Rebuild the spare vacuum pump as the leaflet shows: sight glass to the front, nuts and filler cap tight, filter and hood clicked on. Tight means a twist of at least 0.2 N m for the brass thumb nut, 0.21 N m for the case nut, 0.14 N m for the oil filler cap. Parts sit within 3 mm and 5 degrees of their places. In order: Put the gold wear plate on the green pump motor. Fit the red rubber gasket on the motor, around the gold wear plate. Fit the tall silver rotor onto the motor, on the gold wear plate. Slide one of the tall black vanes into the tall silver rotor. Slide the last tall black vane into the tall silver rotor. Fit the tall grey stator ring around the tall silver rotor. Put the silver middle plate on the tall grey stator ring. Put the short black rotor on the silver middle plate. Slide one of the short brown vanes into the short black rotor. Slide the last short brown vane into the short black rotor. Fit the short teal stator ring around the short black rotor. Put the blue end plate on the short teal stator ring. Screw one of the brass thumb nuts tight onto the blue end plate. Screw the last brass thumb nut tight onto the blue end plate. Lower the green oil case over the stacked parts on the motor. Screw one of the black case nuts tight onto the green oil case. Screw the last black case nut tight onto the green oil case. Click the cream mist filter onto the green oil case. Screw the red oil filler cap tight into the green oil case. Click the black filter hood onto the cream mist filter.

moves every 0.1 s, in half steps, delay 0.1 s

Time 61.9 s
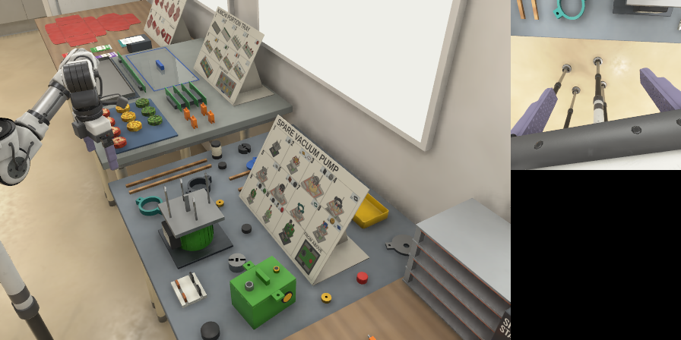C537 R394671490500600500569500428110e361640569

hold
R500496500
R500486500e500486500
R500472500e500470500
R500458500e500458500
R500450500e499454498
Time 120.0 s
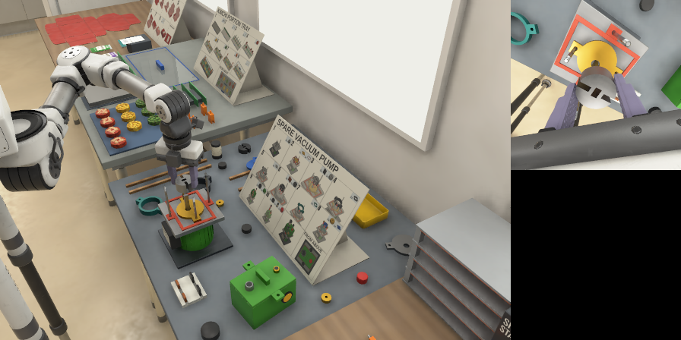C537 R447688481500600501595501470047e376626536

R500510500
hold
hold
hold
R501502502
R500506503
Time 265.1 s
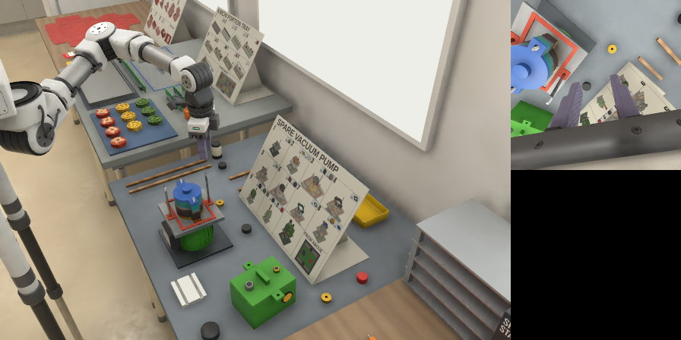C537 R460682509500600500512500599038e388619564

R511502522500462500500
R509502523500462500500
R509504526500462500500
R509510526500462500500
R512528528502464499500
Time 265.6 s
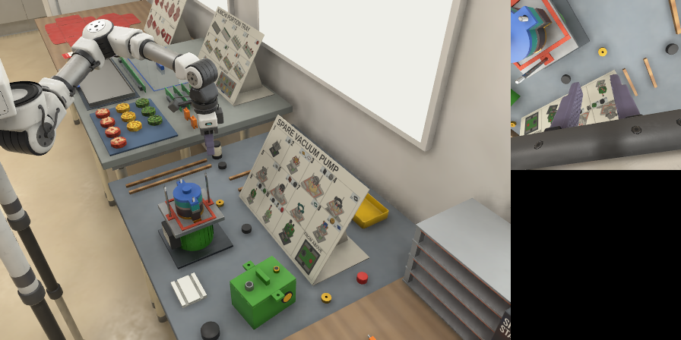C537 R462683515500600500476500597038e387617564

R514544527502464499500
R509560516500464500500
R504568502500462500500
R500572497500462500500
R498574494500464500500
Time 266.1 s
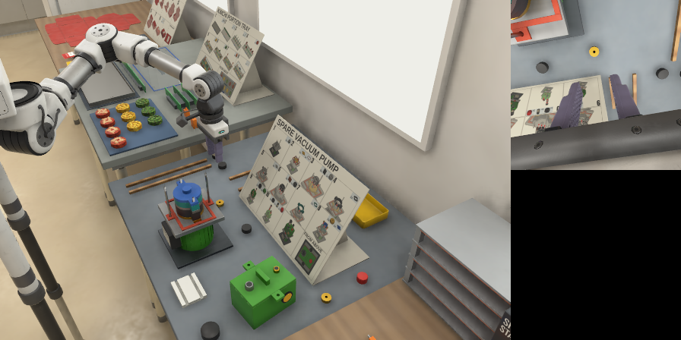C537 R465696520499600500444500583038e388621565

R497582495502468499500
R499592496502474499500
R499594496499486498500
R498588497
R497568500
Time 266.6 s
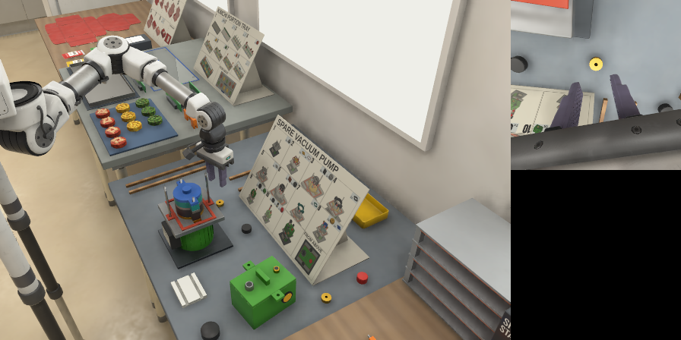C537 R464719519500600500425500566038e392631565

R498546501
R500524500
hold
hold
hold
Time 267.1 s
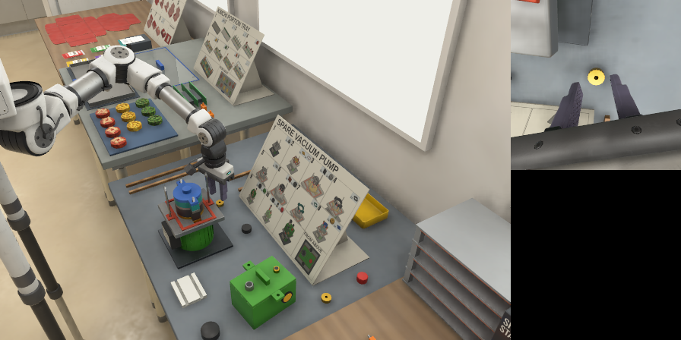C537 R464730519500600500425500566038e394637565

hold
R500512503
R500526503
R501532502
R502530503
R502522503
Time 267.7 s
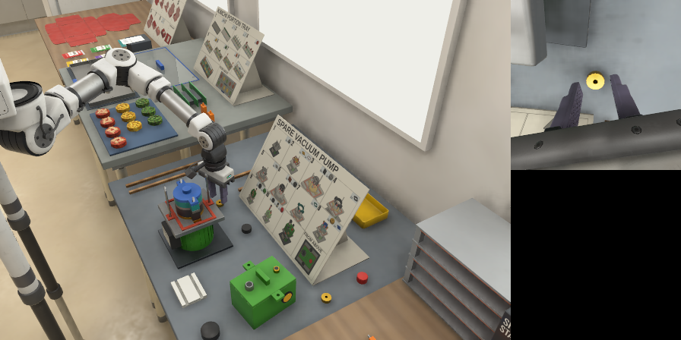C537 R464735519500600500425500566038e395640565

R501516502
R501512502
R501510502
hold
hold
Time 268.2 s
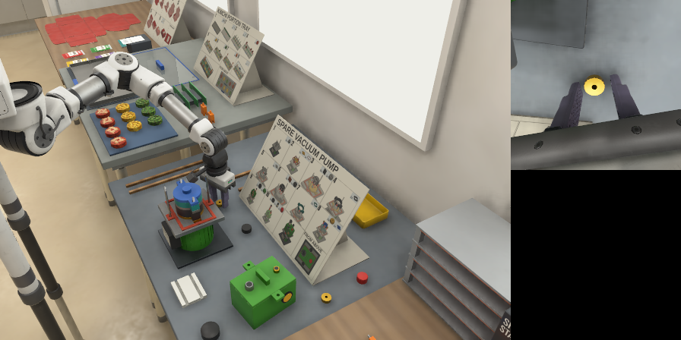C537 R464739520500600500425500566038e396643565

hold
R500502497
R501504494
hold
hold
hold
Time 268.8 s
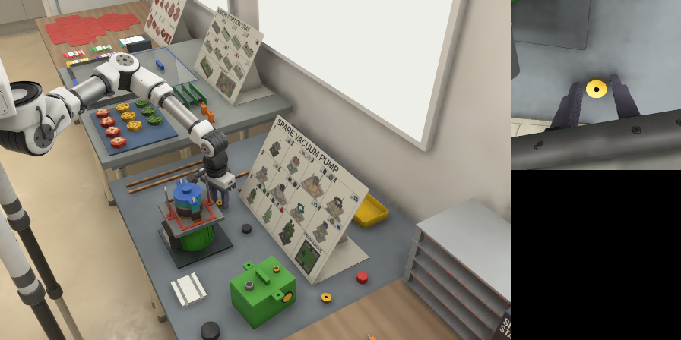C537 R465740519500600500425500566038e396643565

R500500500500500500462
hold
hold
hold
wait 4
R500484500
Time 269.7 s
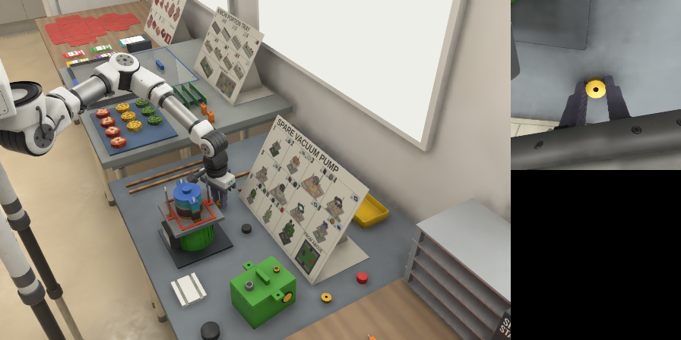C537 R465740519500600500425500566024e396643565

R500466500
R500444500
R497426500e483464504
R498412501
R498406501
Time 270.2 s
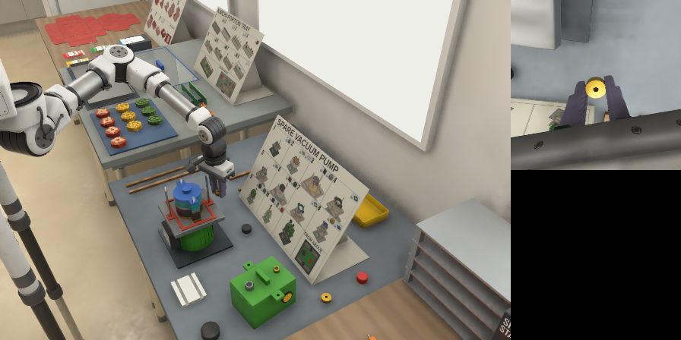C537 R464726519500600500425500566024e394637565

R501402502
R501402502
R503404500
R503408498
R500410497
